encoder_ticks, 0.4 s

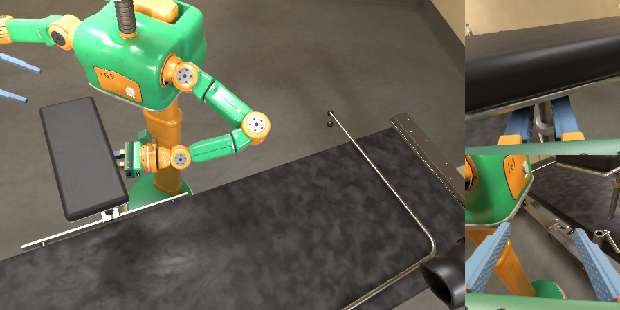R joints 7 73 12 94 -29 110 -60, 236 -204 376, -26 91 -31, 95 18 -26, 80. L joints 49 79 -68 132 -152 -12 43, 375 50 367, 49 -87 -1, -87 -49 0, 16. Torso joints 880. Camera 661 443 1058, -55 -9 -83, -36 92 13
2126,2881,2183,3120,1714,3298,1368,80,2603,2950,1274,3545,324,1913,2536,16,880

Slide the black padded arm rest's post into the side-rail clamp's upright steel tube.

2124,2881,2187,3121,1715,3298,1370,80,2677,2890,1157,3579,359,1925,2460,0,879
